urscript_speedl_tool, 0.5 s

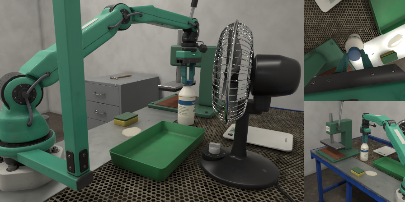R 153 146 955, 0 100 0, -74 1 -67, 36. Camera 1035, 0 24 97, 100 -1 0

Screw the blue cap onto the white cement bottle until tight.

speedl(in_tool([0.001, 0.000, 0.001, 0.00, 0.00, 0.33]), a=5)
rq_move(255)
